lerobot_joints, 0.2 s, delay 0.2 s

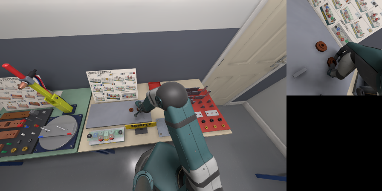R joints -61 47 114 -18 0, 311 474 21, 0 0 -100, 49 87 0, 9, tips 18 30 106, 18 64 107, 7 44 74. Torso joints 716. Base. Head 34 55. Camera 0 214 807, 48 32 -82, 56 -83 0
{"j1.pos": -60.5, "j2.pos": 47.0, "j3.pos": 114.3, "j4.pos": -18.3, "j5.pos": -0.3, "grip.pos": 10, "thumb_x.pos": 17.5, "thumb_y.pos": 29.5, "thumb_z.pos": 106.4, "index_x.pos": 17.9, "index_y.pos": 63.9, "index_z.pos": 107.3, "middle_x.pos": 6.5, "middle_y.pos": 43.6, "middle_z.pos": 74.3, "t1.pos": 715.6, "forward.pos": 0.0, "left.pos": 0.0, "turn_left.pos": 0.0, "pan.pos": 34.3, "tilt.pos": 54.8}

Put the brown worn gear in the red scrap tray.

{"j1.pos": -60.5, "j2.pos": 47.1, "j3.pos": 114.3, "j4.pos": -18.3, "j5.pos": -0.4, "grip.pos": 0, "thumb_x.pos": 17.6, "thumb_y.pos": 32.7, "thumb_z.pos": 106.2, "index_x.pos": 18.8, "index_y.pos": 59.0, "index_z.pos": 106.4, "middle_x.pos": 6.5, "middle_y.pos": 43.6, "middle_z.pos": 71.3, "t1.pos": 715.5, "forward.pos": 0.2, "left.pos": 0.0, "turn_left.pos": 0.0, "pan.pos": 34.2, "tilt.pos": 54.8}
